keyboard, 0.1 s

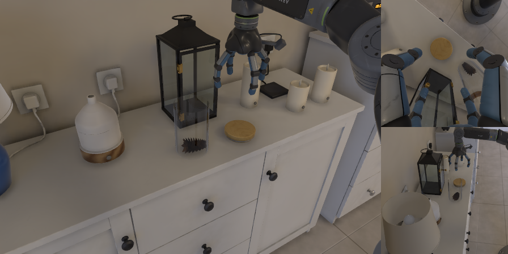R 139 362 756, 0 100 0, -95 0 -32, 119, tips 0 -68 146, 67 0 146, 0 67 147, -67 0 147. Camera 563, -1 57 82, 100 1 0

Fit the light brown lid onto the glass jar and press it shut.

> d1 f20 w1 e1
